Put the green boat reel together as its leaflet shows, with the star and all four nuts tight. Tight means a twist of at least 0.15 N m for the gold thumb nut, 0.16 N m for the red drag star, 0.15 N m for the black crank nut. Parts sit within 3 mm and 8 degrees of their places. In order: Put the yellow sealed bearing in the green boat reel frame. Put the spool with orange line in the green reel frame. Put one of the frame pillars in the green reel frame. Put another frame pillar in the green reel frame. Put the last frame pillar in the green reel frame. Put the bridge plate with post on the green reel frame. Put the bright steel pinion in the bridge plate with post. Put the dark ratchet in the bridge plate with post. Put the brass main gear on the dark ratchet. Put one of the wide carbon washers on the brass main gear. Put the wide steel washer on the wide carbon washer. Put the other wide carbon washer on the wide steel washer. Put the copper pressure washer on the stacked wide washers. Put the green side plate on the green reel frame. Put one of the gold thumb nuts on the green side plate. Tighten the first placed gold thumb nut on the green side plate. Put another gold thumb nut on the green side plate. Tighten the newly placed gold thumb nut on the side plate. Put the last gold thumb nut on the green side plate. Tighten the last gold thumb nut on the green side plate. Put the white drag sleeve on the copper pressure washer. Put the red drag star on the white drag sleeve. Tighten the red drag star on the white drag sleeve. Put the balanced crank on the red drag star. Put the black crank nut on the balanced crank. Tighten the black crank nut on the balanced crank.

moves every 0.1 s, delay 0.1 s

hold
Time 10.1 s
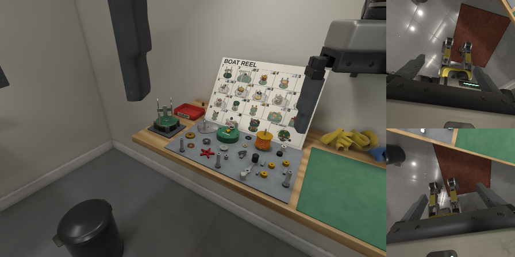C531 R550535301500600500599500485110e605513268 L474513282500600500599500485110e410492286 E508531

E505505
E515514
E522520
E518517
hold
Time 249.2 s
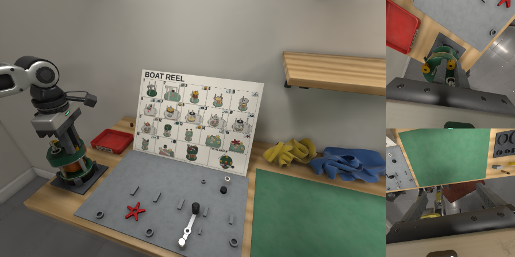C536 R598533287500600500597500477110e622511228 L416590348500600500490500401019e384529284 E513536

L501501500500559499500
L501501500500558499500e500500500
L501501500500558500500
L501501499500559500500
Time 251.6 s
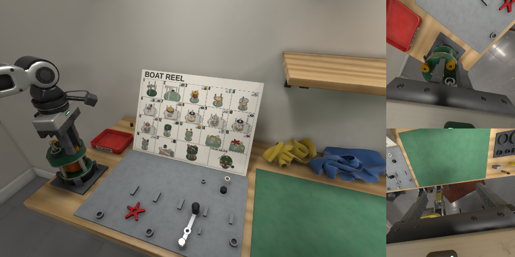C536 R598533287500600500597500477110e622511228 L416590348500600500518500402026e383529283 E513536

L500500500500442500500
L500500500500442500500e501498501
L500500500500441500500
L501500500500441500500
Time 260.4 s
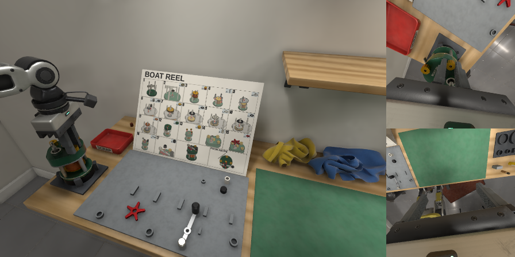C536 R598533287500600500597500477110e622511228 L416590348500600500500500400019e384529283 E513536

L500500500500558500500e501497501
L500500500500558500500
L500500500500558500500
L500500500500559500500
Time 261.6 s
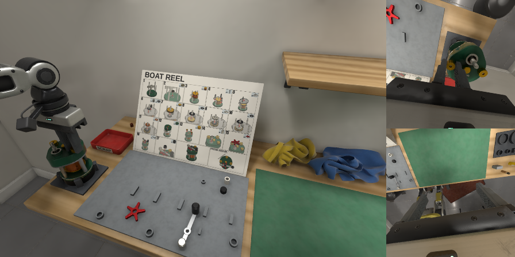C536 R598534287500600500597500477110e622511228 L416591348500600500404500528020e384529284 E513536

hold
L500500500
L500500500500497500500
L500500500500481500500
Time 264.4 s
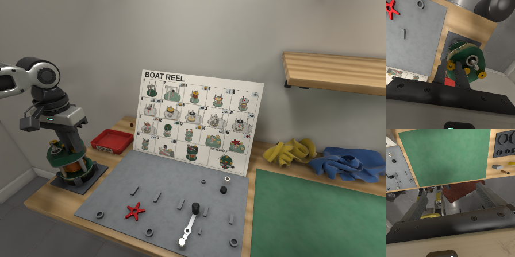C536 R598534287500600500597500477110e623511228 L416591348500600500403500522019e384529284 E513536

hold
L501500500500501499515
L501500500500501499508
L500500500500500500500
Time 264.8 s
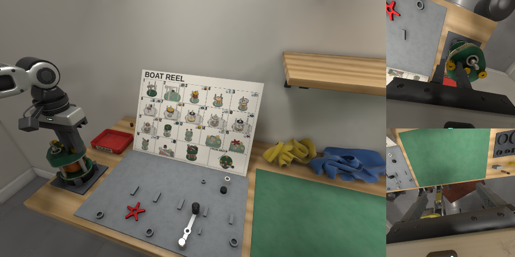C536 R598534287500600500597500477110e622511228 L416591348500600500403500524034e384529284 E513536

hold
L501492500500499500500
L503479500500498500500
L514474499500492500500
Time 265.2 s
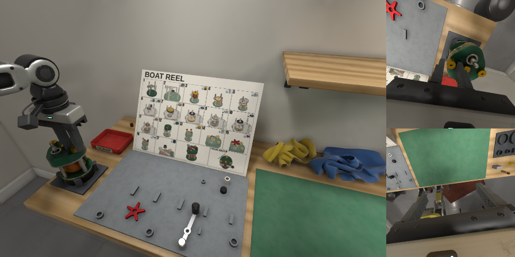C536 R598534287500600500597500477110e623511228 L416588348500600500403500523027e384529284 E513536

L532481499500481500500
L545493498500473500500
L550504498500470500500e518493521
L551510498500469500500e522492523
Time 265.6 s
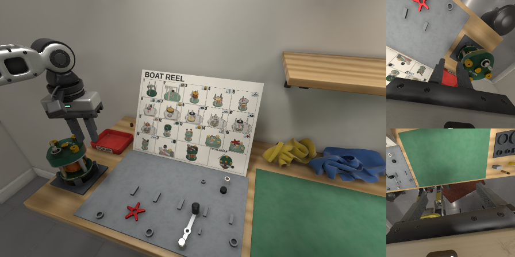C536 R598534287500600500597500477110e622511228 L431582347500600500400500492027e387526288 E513536

L552512499500469500500e525494524
L552511499500469500500e528497525
L552512498500469499500e530497524
L552512498500469499500
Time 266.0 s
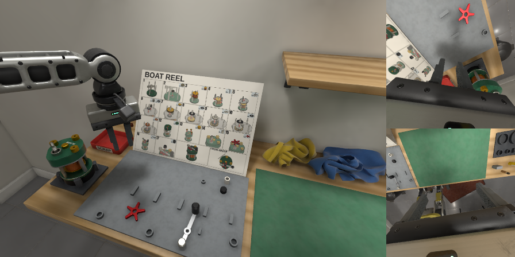C536 R598534287500600500597500477110e622511228 L451586346499600500412499453027e398523298 E513536

L551512498500469500500
L552511498500469500500
L552511498500468500500e540500518
L552511498500468499500e543500516
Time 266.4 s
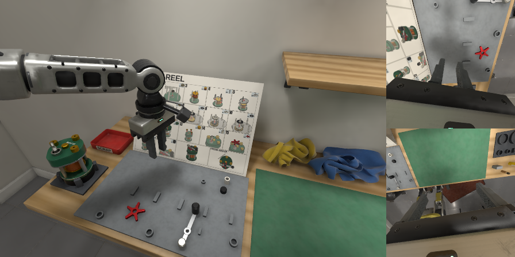C536 R598534287500600500597500477110e622511228 L474592345499600500443499418027e414523308 E513536

L551511498501469500500e543503513
L551511498501469500500e546506511
L551511498500469499500e547506508
L551511498500469499500e547506504
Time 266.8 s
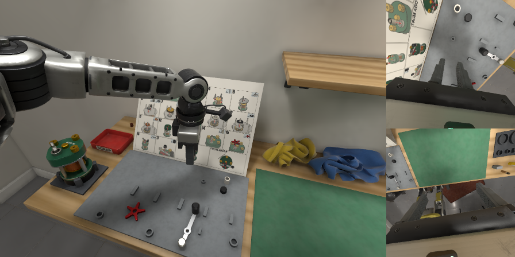C536 R598534287500600500597500477110e622511228 L500597344499600500493500400027e434524314 E513536

L551512498500469500500
L545516498500473500500
L535522498501479499500
L522525500501486499500
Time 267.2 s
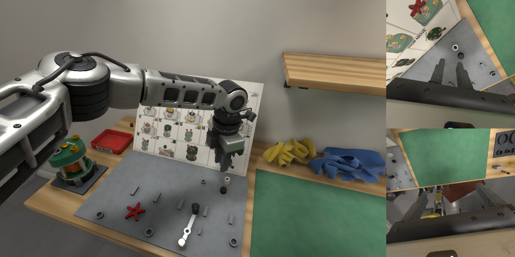C536 R598534287500600500597500477110e622511228 L521604343500600499536500407027e455529315 E513536

L510525500
L502519500500499500500
L499509500
hold
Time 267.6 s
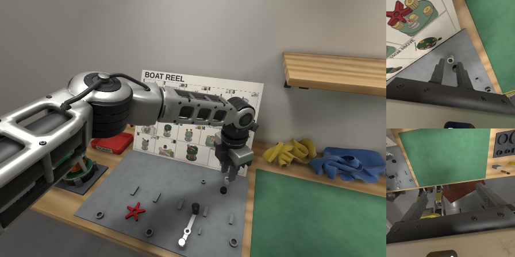C536 R598534287500600500597500477110e622511227 L525613343500600500544500410027e463536314 E513536

hold
hold
L501505501
L501510501
L500511500
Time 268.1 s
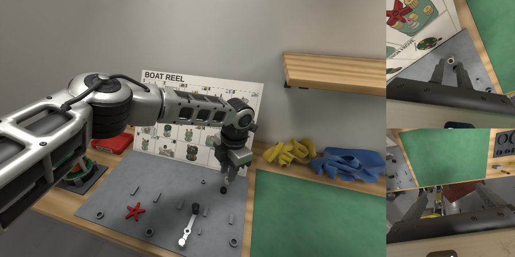C536 R598534287500600500597500477110e623511228 L525614343500600500544500410027e463537314 E513536

L500508500e502501499
L500505500
hold
L500500500
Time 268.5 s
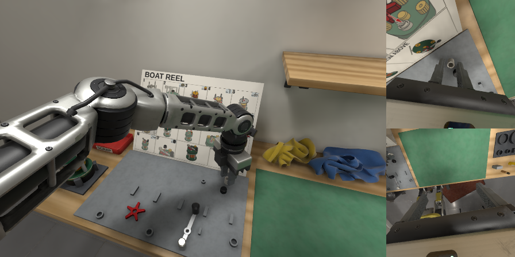C536 R598534287500600500597500477110e622511228 L525617343500600500544500410027e464538313 E513536

L500500500500500500473
hold
hold
hold
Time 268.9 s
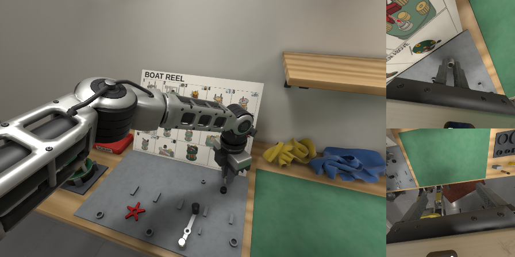C536 R598534287500600500597500477110e622511228 L525617343500600500544500410015e464539313 E513536

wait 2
L500485500
L499469500
L494458501500498500500
L487456501500495500500e481471502
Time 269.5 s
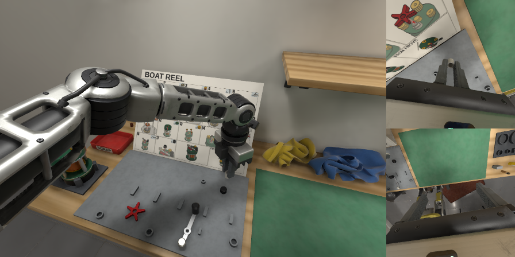C536 R598534287500600500597500477110e622511228 L525609343500600500544500410015e462535314 E513536

L473463500500489500500e470470502
L458474500500483500500
L450482500499480500500
L447485501499479500500
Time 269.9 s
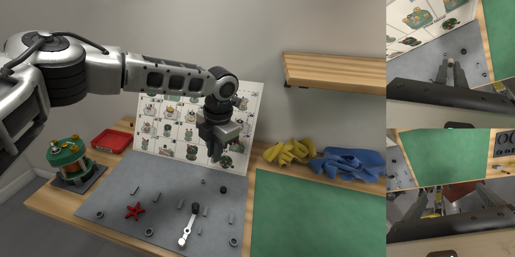C536 R598534287500600500597500477110e622511228 L513595343501600501558500418015e449523315 E513536

L447487501499479501500
L447488501499479501500e455488489
L447488500500478500500e456488486
L448487500500478500500e456492483
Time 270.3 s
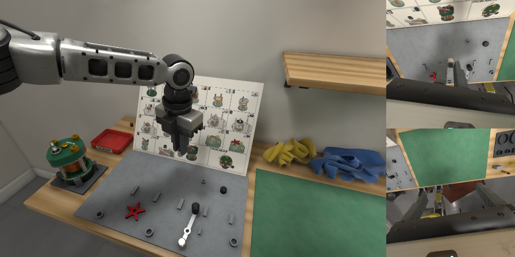C536 R598533287500600500597500477110e622511228 L490589344500600500580500441015e427518312 E513536

L448488500499479501500e459495481
L447488500499479501500e461497479
L447487500500479500500e462499477
L447487500500479500500e464501475
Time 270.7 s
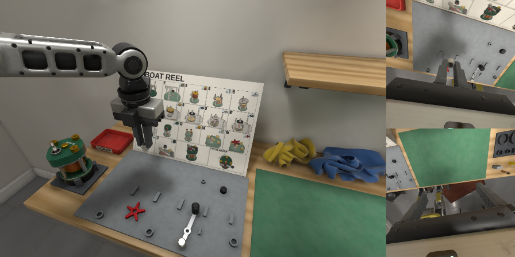C536 R598534287500600500597500477110e622511227 L464582344500600500597500474015e408515303 E513536

L447488500500479500500e468503475
L447488500499479501500
L447488501499479501500
L447488501500479501500
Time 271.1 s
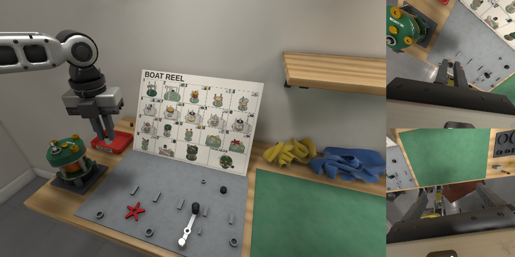C536 R598534287500600500597500477110e622511228 L443577344501600500600499502015e393516292 E513536

L447487501500479501500
L447487501500479500500
L448490501500480500500e486506481
L452495500500481501500e489505484
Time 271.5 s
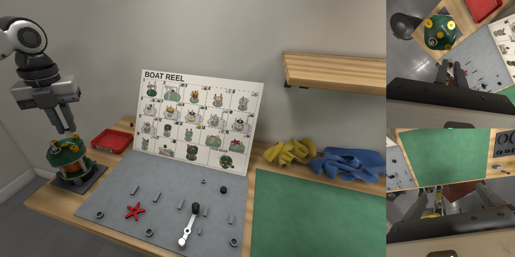C536 R598533287500600500597500477110e622511228 L420572345501600500594499534015e384521282 E513536

L468507500500487501500
L484518500500494501500
L495515500
hold
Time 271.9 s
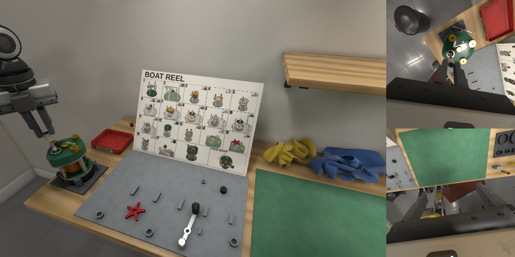C536 R598534287500600500597500477110e622511228 L405575345500600500585500553015e380524277 E513536

L500500500500500500500
hold
L500500500500500499500
L500503501500500497500
